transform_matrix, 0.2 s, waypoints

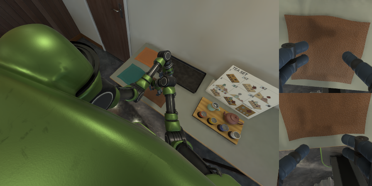R 441 152 148, 0 -2 -100, 1 -100 2, 50, tips 0 -34 145, 12 32 146, -12 34 147. L 612 152 148, 0 2 -100, 1 -100 -2, 52, tips 0 35 145, 12 -34 147, -12 -34 147. Base. Head 37 65. Camera 82 38 892, 33 25 -91, 61 -80 0
right matrix: 1.000 0.011 0.002 0.441 0.011 -1.000 -0.015 0.152 0.002 0.015 -1.000 0.148; gripper: 0.050; thumb: 0.000 -0.034 0.145; index: 0.012 0.032 0.146; middle: -0.012 0.034 0.147
left matrix: 1.000 0.009 -0.002 0.612 0.009 -1.000 0.018 0.152 -0.002 -0.018 -1.000 0.148; gripper: 0.052; thumb: 0.000 0.035 0.145; index: 0.012 -0.034 0.147; middle: -0.012 -0.034 0.147
base: 0.000 0.000 0.000
head: 0.651 1.140

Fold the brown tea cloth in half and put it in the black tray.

right matrix: 1.000 0.011 0.002 0.441 0.011 -1.000 -0.016 0.152 0.002 0.016 -1.000 0.145; index: 0.012 0.033 0.146; middle: -0.012 0.033 0.147
left matrix: 1.000 0.008 -0.001 0.612 0.008 -1.000 0.017 0.152 -0.001 -0.017 -1.000 0.145; gripper: 0.051
